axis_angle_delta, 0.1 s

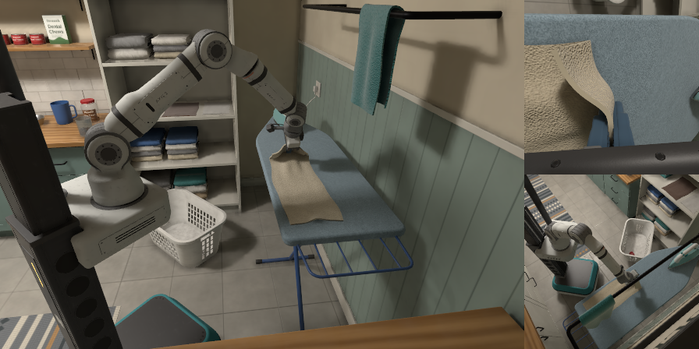R 692 -200 934, 39 36 -85, 59 60 53, 3. Camera -326 -847 1481, 69 53 -48, 61 -79 0

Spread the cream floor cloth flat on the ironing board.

position: 1.3 1.5 -1.2; rotation: -0.83 0.56 -0.05 14.8; gripper: 0.1
